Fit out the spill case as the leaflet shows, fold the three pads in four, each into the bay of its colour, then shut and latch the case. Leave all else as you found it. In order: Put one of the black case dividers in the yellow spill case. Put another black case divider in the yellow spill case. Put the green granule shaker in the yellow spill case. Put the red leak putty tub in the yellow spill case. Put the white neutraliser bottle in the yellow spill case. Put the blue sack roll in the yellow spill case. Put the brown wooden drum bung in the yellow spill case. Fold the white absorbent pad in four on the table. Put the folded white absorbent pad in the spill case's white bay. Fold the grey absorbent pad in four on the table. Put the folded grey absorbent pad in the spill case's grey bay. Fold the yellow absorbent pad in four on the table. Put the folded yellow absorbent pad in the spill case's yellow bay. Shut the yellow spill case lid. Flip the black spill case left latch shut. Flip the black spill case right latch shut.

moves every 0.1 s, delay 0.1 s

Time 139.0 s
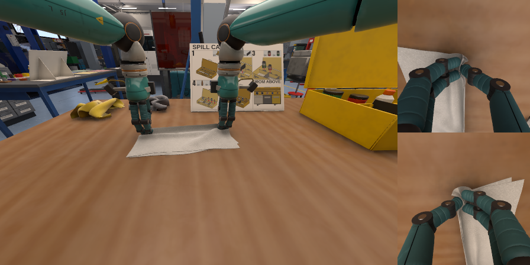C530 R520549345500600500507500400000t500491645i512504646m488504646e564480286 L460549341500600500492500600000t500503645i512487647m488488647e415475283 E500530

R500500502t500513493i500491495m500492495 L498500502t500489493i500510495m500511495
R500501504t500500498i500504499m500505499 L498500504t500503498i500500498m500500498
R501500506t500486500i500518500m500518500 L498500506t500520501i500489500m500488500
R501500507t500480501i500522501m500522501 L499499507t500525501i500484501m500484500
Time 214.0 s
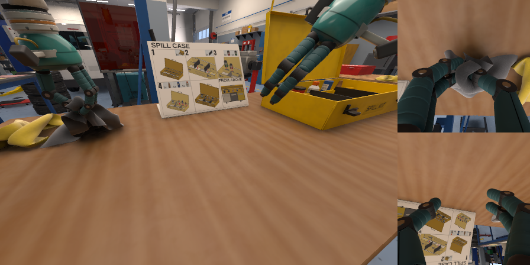C530 R542516321463588530434498425070t500456646i512543647m488543647e622464257 L428527328502600509403504477000t500509643i512492645m488494645e383459263 E500530

R496497501502493506500 L514467500508516501500
R496497501503493506500 L514467499508516501500e498484494
R496498500503493506500 L515467499508515501500
R495498500503493506500 L516467500508515501500
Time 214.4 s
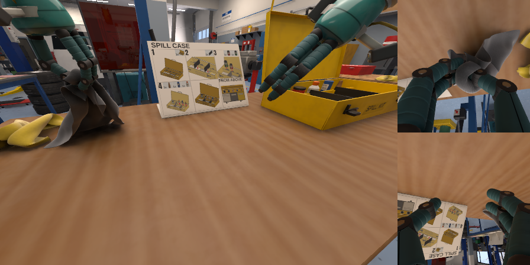C530 R539514321452583529443496418070t500456646i512543647m488543647e624465255 L435512328504598521400504501000t500508643i512492645m488494645e382453260 E500530

R495497500503493506500 L515468500508515501500
R496497500502493506500 L516470500509515500500
R496498501502494506500 L518469499509515497500
R495498501503494506500 L520468498508514495500
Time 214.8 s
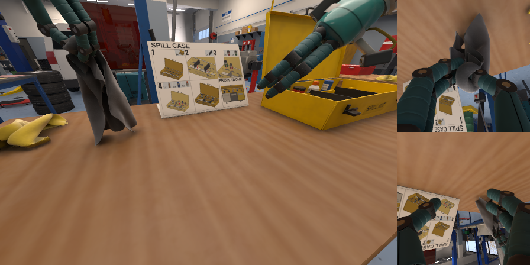C530 R537513321443578527452495412070t500456646i512543647m488543647e625468253 L441499328508595531402501522000t500508643i512492646m488494645e382448259 E500530

R495498501503493506500 L521468499509513493500
R495497501503493505500 L522469499509514493500
R495498501503493505500 L522470498509514493500
R495498501503493506500 L523470497509513493500
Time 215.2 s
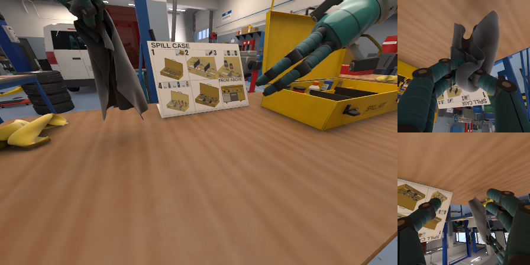C530 R535512321433571523463495407070t500456646i512543647m488543647e625472253 L452483328525588541411504545000t500508643i512492646m488494645e381446256 E500530

R496498501502493506500 L523470496508513493500e500494497
R496497501502493506500 L523469496508514493500
R496498501503493506500 L522469498509514493500
R496499500503493506500 L521472499509514493500
